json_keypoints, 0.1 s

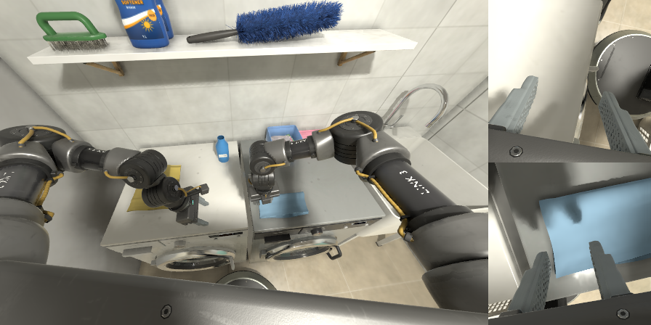R 455 -50 369, 8 -11 -99, 24 -96 13, 41. L 357 174 426, 13 -36 -93, -98 -20 -7, 64. Base. Head 5 50. Camera 127 7 1008, 64 6 -77, 9 -100 0
{"right": {"points": [445.7, -36.8, 487.4, 447.8, -21.2, 364.7, 462.3, -79.6, 372.5]}, "left": {"points": [341.0, 216.2, 536.6, 316.0, 165.2, 422.8, 398.2, 181.9, 428.3]}, "base": [0.0, 0.0, 0.000], "head": [0.089, 0.871]}

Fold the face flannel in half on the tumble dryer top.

{"right": {"points": [442.5, -30.6, 475.7, 445.5, -16.0, 352.8, 459.0, -74.6, 361.1]}, "left": {"points": [341.0, 216.6, 536.3, 316.0, 165.6, 422.6, 398.3, 182.2, 428.1]}}
